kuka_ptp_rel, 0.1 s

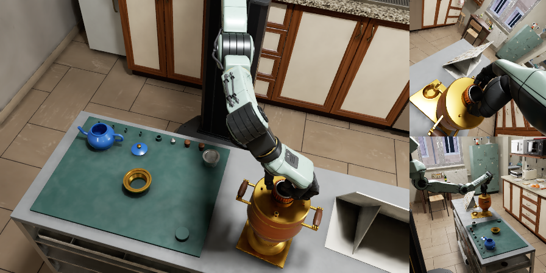R joints -19 64 46 37 -97 -67, 725 360 293, 0 1 -100, -9 100 1, 53, tips 20 18 149, 31 90 150, 8 90 149, -14 51 67. Torso joints 691. Base. Camera 1274 299 1093, -61 -18 -77, -33 94 4

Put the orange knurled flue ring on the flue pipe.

PTP_REL {A1 -0.01, A2 -0.17, A3 0.04, A4 -0.01, A5 0.11, A6 -0.07}
GRIP(38.5)
